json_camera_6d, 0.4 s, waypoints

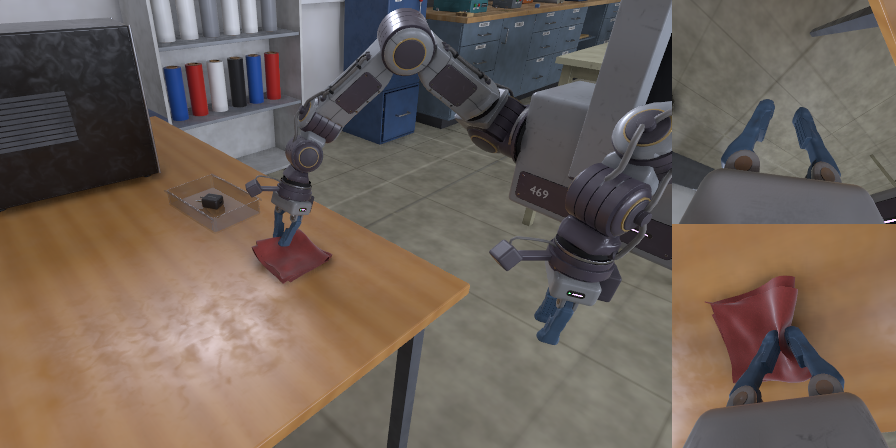R -110 29 906, -27 92 28, -67 -39 63, 3. L 267 124 563, -9 84 53, 29 -49 82, 22. Base. Camera 1287, 1 -86 -51
{"right": {"position": [-0.110, 0.029, 0.906], "rotation": [-0.693, 0.015, -0.721, -0.668, -0.390, 0.634], "gripper": 0.003}, "left": {"position": [0.267, 0.124, 0.563], "rotation": [-0.952, -0.229, 0.201, 0.291, -0.490, 0.822], "gripper": 0.022}, "base": [0.000, 0.000, 0.000]}

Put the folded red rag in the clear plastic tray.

{"right": {"position": [-0.128, -0.037, 0.888], "rotation": [-0.678, 0.027, -0.734, -0.680, -0.401, 0.614], "gripper": 0.000}, "left": {"position": [0.267, 0.124, 0.563], "rotation": [-0.952, -0.230, 0.201, 0.291, -0.490, 0.822], "gripper": 0.022}, "base": [0.000, 0.000, 0.000]}
